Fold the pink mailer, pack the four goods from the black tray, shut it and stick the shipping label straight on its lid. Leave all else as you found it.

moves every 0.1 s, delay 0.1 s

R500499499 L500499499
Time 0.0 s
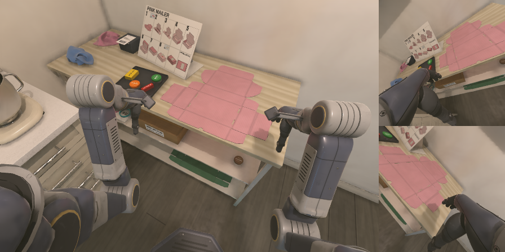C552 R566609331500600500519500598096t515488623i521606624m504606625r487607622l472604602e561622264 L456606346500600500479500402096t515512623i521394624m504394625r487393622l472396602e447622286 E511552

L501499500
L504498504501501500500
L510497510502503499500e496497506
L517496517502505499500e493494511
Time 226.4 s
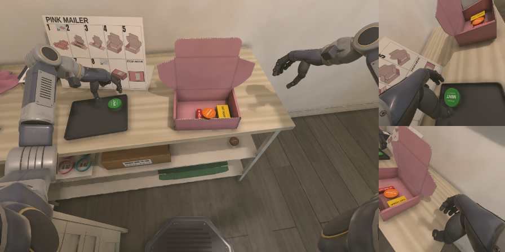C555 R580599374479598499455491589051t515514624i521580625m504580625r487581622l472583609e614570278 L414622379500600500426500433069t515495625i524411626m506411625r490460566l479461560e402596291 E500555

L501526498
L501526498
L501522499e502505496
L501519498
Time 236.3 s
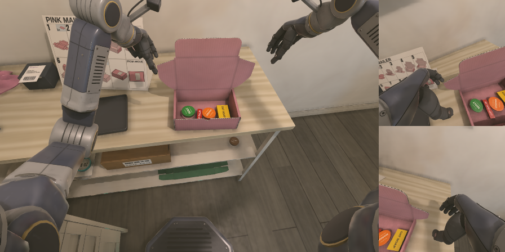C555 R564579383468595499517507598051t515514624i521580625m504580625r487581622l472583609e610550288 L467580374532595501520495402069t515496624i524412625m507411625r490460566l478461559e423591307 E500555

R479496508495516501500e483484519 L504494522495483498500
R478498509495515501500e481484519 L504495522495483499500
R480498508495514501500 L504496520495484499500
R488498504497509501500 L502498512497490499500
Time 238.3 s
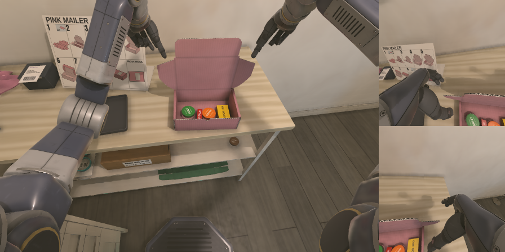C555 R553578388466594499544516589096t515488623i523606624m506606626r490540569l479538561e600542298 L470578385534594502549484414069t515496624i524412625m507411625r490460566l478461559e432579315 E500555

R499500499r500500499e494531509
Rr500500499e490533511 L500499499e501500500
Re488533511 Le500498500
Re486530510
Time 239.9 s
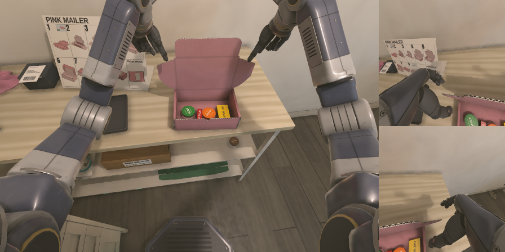C555 R553584389466594499552520583084t515497624i523595627m506597625r490540566l479539560e584575308 L470583386534594502557481420060t515491624i524417625m507415625r490460566l478461559e434580315 E500555

R498527499t500513500i501493499m500487500 L501529499t500495500m500503500
R498524499500501500500t500512500i501491499m500488500 L500525499t500498500m500503500
R499514499t500506500i500490499m500495500 L499515499500500500500t500494500i500503500m500503500r500500499
Rt500504500i500495500m500497500 Lt499500500i500501500m500501500r499500500
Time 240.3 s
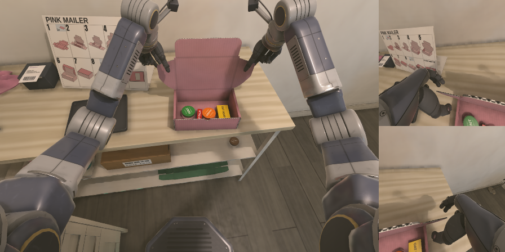C555 R552596389466594499555521581058t515511624i524585625m506582625r490540566l479539560e582582306 L471595386534594502560480423052t515487624i524420625m507419625r490460566l478461559e434587312 E500555

Rt500501500i500499500 Li500499500
Rt500508499i500497500m500495499r500501498l500501498 Lt500502500i500499500
Rt500502500i500498500m500499500r500501500l500500499
Rt500509500i500494500m500495500r500500498l500501498 Lr501500500
Rt500503501m500496501r500500501l500500501 Lt500495500i500505500m500505500
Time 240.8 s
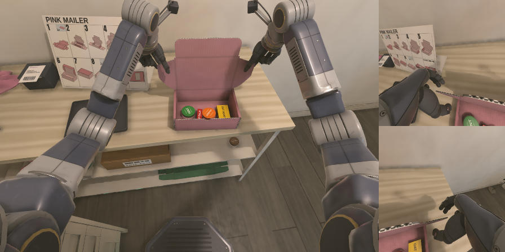C555 R552596389466594499555521581048t515517624i524580625m506579624r490540565l479539559e582582305 L471596386534594502560480423052t515486624i524420625m507420625r489460566l478461559e434588311 E500555

Rt500504500i500495500
Rt500503500i500495500m500496500 Lt500495500i500505500m500505500
Rt500504500i500495500m500495500 Lt500496500i500505500m500505500
Rt500504500i500495500m500495500 Lt500496500i500505500m500505500
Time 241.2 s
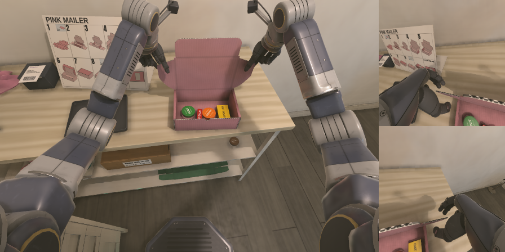C555 R552596389466594499555521581039t515521624i524575625m506575625r490540566l478539560e582582305 L471596386534594502560480423043t515482624i524424625m507425625r490460566l478461559e434588311 E500555

Rt500504500i500496500m500495500 Lt500496500i500505500m500505500
Rt500504500i500496500m500495500 Lt500496500i500505500m500505500
Rt500504500i500496500m500495500 Lt500496500i500505500m500505500
Rt500504500i500496500m500495500 Lt500496500i500505500m500505500
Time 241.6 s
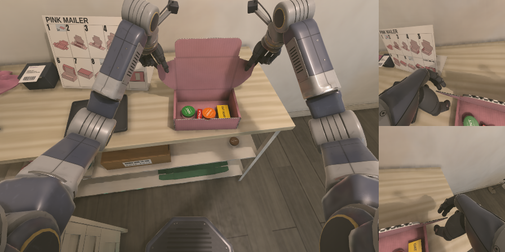C555 R552596389466594499555521581028t515525624i524569625m506568625r490540566l478539560e582582305 L471596386534594502560480423032t515478624i524430625m507430625r490460566l478461559e434588311 E500555

Rt500505500i500496500m500495500 Lt500496500i500505500m500505500
Rt500505500i500496500m500495500 Lt500496500i500505500m500505500
Rt500504500i500496500m500495500 Lt500496500i500505500m500505500
Rt499505500i500495500m500495500 Lt500495500i500505500m500505500
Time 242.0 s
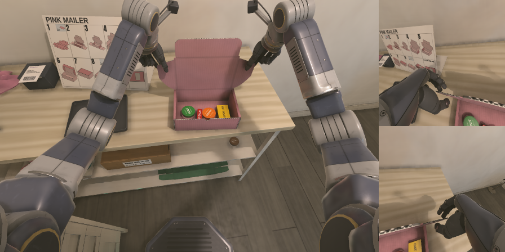C555 R552596389466594499555521581018t516531625i524564625m506562625r490540566l478539560e582582305 L471596386534594502560480423022t515473624i524437625m507436625r490460566l478461559e434588311 E500555

Rt499505500i500495500m500497500 Lt500495500i500505500m500505500
Rt500500499i500495500m500500499 Lt500495500i500505500m500501500
Ri500495500 Lt500495500i500505500
Rt501499499i500495500 Lt500495500i500505500
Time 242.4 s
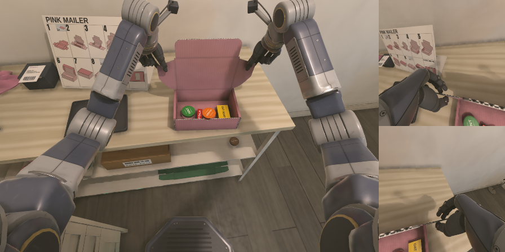C555 R552596389466594499555521581011t514533625i524559625m506560626r490540566l478539560e582582305 L471596386534594502560480423011t515468625i524443626m507441626r490460566l478461559e434588311 E500555

Ri500495500 Lt499500500i500506500
Rt500499500i500495500 Lt501491497i499504498m499506497r500500499
Rt501508498i499497498m500496498r500500499l500500499 Lt502481493i498508496m499512495r500500497l501500497
Rt502515496i498495497m500493497r500500497l501500497 Lt504472488i497510494m499515493
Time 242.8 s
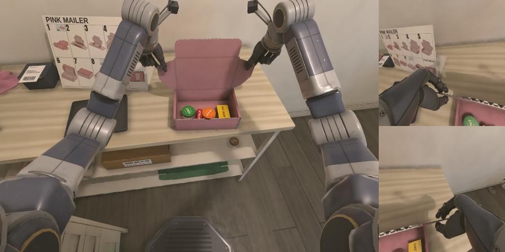C555 R552596389466594499555521581010t515532624i524553626m506561625r490540566l478539560e582582305 L471596386534594502560480423006t515466625i524449626m507440626r490460566l478461559e434588311 E500555

Rt501512497i499498498m500495498 Lt504475489r500500497
Ri500498500m500494498r500500497 Lt504476489i498508496m499514493r500500497l501500498
Rt501510497i499497499m499492497r500500497l501500498 Ll500500498
R500499497t502512495i499495498m499491496l501500498 L499499497500499500500m499514493r500500497l500500498
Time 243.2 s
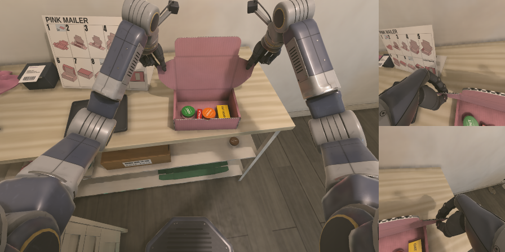C555 R552596389466594499554521581003t515537623i523550624m507560625r490540563l479539557e582582305 L471596386534594502560480423000t515461623i523451623m507442625r491460562l479461556e434588311 E500555

R499499496500501500500t502515494i498494497m499490496r500500497l500500498 L499499496t504477490r499500497l500500498
R499499495499502500500t503518493i499494497m499490495r500500497l500500498 L500500494499498500500
R498500493499503499500t503520491i498493496m499488494l500500498 L502500493i497509496r500499498l500499498
R498500493t504521491i498492496r500501497l500501498 L503500493499498500500
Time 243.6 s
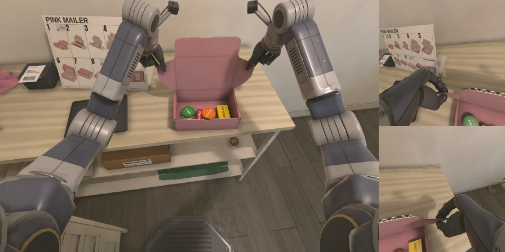C555 R552596388465594499556522580001t514538623i522549623m506558624r490540560l479539554e582583305 L471596385534594502561480424000t515461623i523451623m508443624r490460559l479461554e435588311 E500555

R498500493499502500500t504522491i498491496m500487494l500501498 L503501492499498500500
R497500492498504501500m500486494 L504502492499497499500t505477490r499499498l500499499
R494500490497507502500i498490496r499501499l500501499 L505502491498495498500
R491501488497508503500 L508502490497493497500
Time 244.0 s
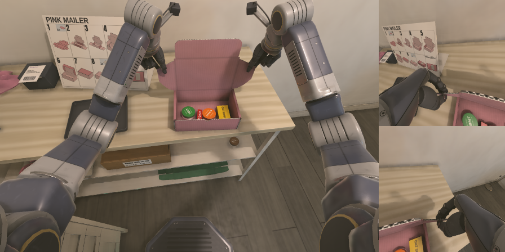C555 R552596386466594499559522577000t514539623i523549623m507558624r490541557l479540552e583584305 L472596382534594502564479426000t514460623i523451624m508443624r490459557l479460552e435589311 E500555

R489502488496509504500 L512502489496491496500t507478490i497510495m497513494r500498499l500499499e507498502
R486502488496508505500t507520491i498489495r500501499l500501499 L515503488495492495500
R483503488496506506500 L518503489496494494500i497512494
R481504490497503507500t506521491i497487494m499492496r500501499 L518504492497496493500i498515493m499509496
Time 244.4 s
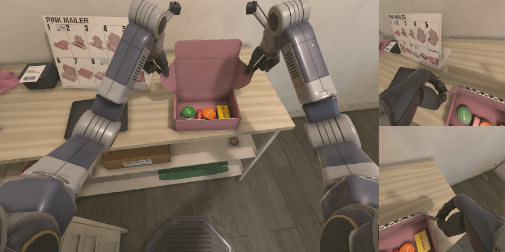C555 R549596381461592500568529567000t513539623i523551624m507554624r490542556l478541551e581585305 L475596379538592502571472436000t513460623i521448624m507446624r490457556l478458551e438589311 E500555

R478504494498501507500 L519505495498498492500i500513494m499506497
R476503496498499508500t502525489i495487494m499498499r500501500 L520505497499500492500t505475489m500504498
R473504497498498509500i496486494m499496497e493504501 L521505498499501491500t501475489m500502499
R476505498498497508500 L521504499499503492500t496476489i498518493m500504498
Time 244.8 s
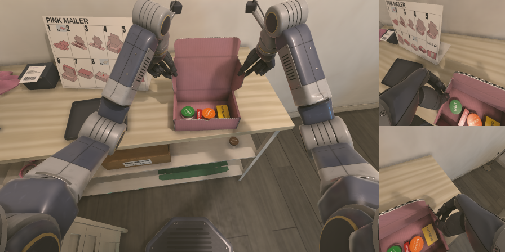C555 R543596379453588501569536563001t520537624i524556626m506550622r490543556l478542551e578588306 L480596377546589504573465441000t523461623i522442626m505450622r490457556l478458551e440591311 E500555

R481505498
L515504498
hold
hold
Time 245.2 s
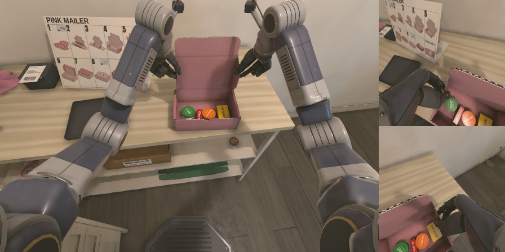C555 R541596379450587502569539561003t523538623i525563628m505550621r490543556l478542551e578588306 L483596377549587504573462442001t526459623i521436628m506451621r490457556l478458551e442591311 E500555

hold
R486509490501493505500 L510509488502505494500
R487513481504492506500 L509513479504506493500
R487517477504491507500 L509515475504506494500
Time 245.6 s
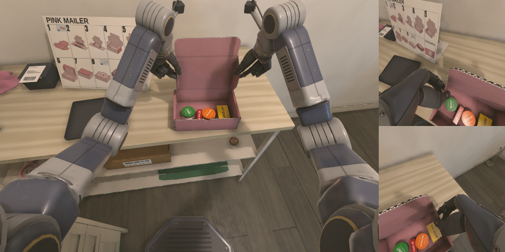C555 R541597377450587503569538562003t523538623i525563628m505550621r490543556l478542551e578589304 L484596375549587506572463441001t526459623i521435628m506451621r490457556l478458551e442593310 E500555

R487518478504491507500 L508516477505506494500
R487520480505492507500 L507519480506506494500
R487522482506493507500 L506522482507505493500
R486525483505493507500 L506525483507505493500
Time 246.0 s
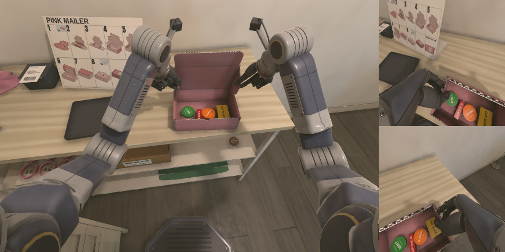C555 R541602370446584511565533568005t522537624i526566629m505550621r490543556l478542551e580601294 L484601367552584513569467436002t526460623i521433628m506451621r490457556l478458551e439604302 E500555

R487526485505493507500 L506526485507505493500
R488526486505493507500e494525466 L507525487507505494500
R490525487505493505500 L507524488506505495500
R491525489505494504500 L506524489506505496500
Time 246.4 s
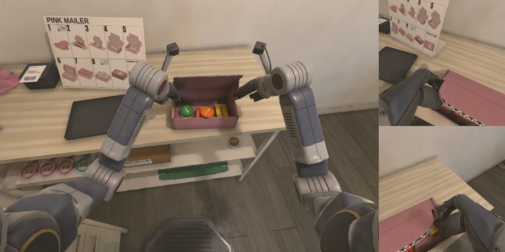C555 R540610364441578520562528573008t521535624i527567629m505550621r490543556l478542551e578613279 L485610361556579523567472432001t526460623i521432628m505454620r490457556l478458551e437615288 E500555

R491523491504494503500 L505522490507505497500
R491516494 L504515494
R492508497499495502500t500528488i492472490m500498500
L503503499
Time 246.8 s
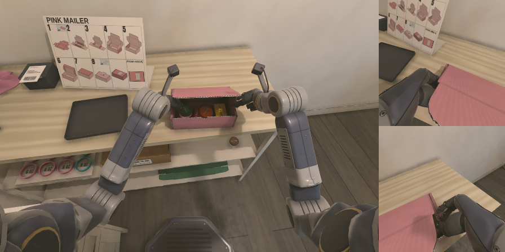C555 R540617361440576526561522576009t520534624i528567629m505549620r490543556l478542551e573621268 L486618358558576529566477428000t527457621i521433628m505454620r490457556l478458551e437622276 E500555

hold
R496502499
Rt500527488i499476491
Rt500523490i499478492
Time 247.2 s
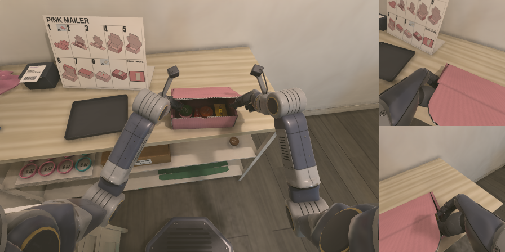C555 R539618361439575525560523577006t520535624i521564628m505549621r490543556l478542551e573621267 L486618358558576529566477428000t527457622i521433628m505454620r490457556l478458551e437622275 E500555

R498501498t499510497i500491498m500499500
R498500497t498499500i499500500m500501500
R498499497t498497500i499501500m500503500
R499498497t498496500i499502499m500504500
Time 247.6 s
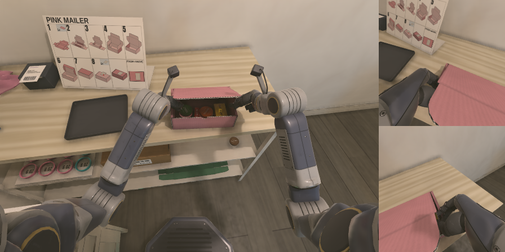C555 R538618360439575524559524577007t522535624i522565628m505548621r490543556l478542551e573621267 L486618358558576529566477428000t527457621i521433628m505454620r490457556l478458551e437622275 E500555

R501495493t499496500i499504500m500505501
R503492487t497493500i500507498m500510502r500498503l500499503
R509491486t495494500i502504498m501511503r500497504
R517491488500499500500t494495500i503501497m501510503r500498506l501498506
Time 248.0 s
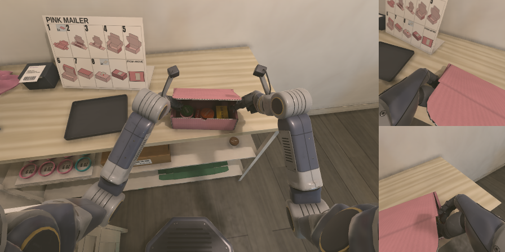C555 R539617357438575522558525578018t520529624i521570628m505554622r490543556l478542551e573621265 L486618358559576528565476428000t526455621i521434628m505454620r490457556l478458551e437622275 E500555

R523488493501497498500t494497500i502497498m501506503l501499503 L501500499501502499500
R527484498503495496500t495501499i501496499m500504501r500500502
R521481502505492493500t496505499i501496501r500500502l500500502 Li499521492
R510478505507488491500t499505499m500501500r500500502e519489510
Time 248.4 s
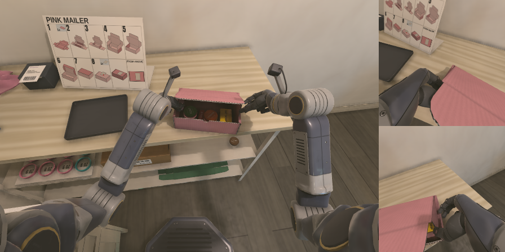C555 R548612354439576521555522581031t513521625i523569625m506565625r490541562l479540556e576621264 L487619358559576527564477427000t527457621i522438627m505454619r490457556l478458551e437622275 E500555

R503478506508487490500t502505500e519488511 L499500499t493479490i499515494m500501500
R501479505508487490500r500500502l500500502 Lt493480491
R501479505508487490500r500500502
R502479506508487490500t501501500
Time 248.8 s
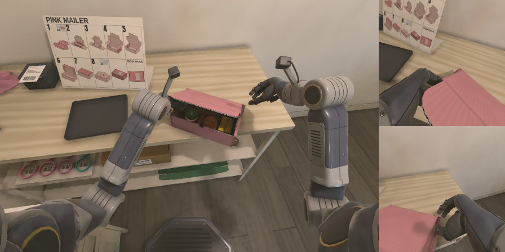C555 R551603356447582519541505591024t514527624i524566626m506566625r490541564l478540558e583616269 L487619357559576527564476427000t527457622i524442626m506453620r490457556l478458551e437622274 E500555

R501479505508487490500l501499501 Lt494479490
R500479504508487490500
R498480504508487490500
R495482505508487491500
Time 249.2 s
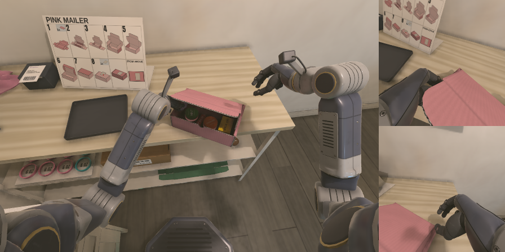C555 R552594359456588520521489597023t514528624i524566626m506566625r490540566l479539560e589610274 L487619357559576527564476427000t527457622i524442626m506453620r490457556l478458551e436622274 E500555

R490485505508487491500 Lt494478489m500503499
R484486504507486491500
R477488503507485492500e505489511
R472491503507485493500
